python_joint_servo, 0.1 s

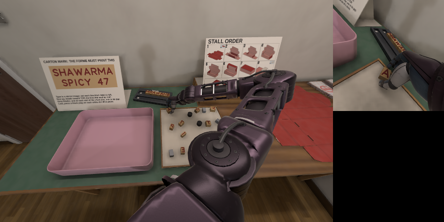R joints 70 101 -99 117 50 -29 70, 380 -411 31, 11 25 -96, 91 -41 0, 26, tips 13 13 104, 13 66 105, 5 36 62, -8 34 56, -17 32 50. Torso joints 604. Base. Head -49 49. Camera 101 -63 522, 43 -50 -75, -76 -65 0
arm.servo_j([1.230, 1.763, -1.728, 2.047, 0.872, -0.511, 1.214])
arm.gripper.move(0.026)
arm.move_thumb(0.013, 0.013, 0.104)
arm.move_index(0.013, 0.066, 0.105)
arm.move_middle(0.005, 0.036, 0.062)
arm.move_ring(-0.008, 0.034, 0.056)
arm.move_little(-0.017, 0.032, 0.050)
torso.move(0.604)
base.move(0.000, 0.000, 0.000)
head.move(-0.860, 0.849)

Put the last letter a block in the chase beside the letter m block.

arm.servo_j([1.230, 1.759, -1.731, 2.044, 0.865, -0.509, 1.220])
arm.gripper.move(0.024)
arm.move_thumb(0.013, 0.015, 0.104)
arm.move_index(0.013, 0.064, 0.105)
head.move(-0.858, 0.849)
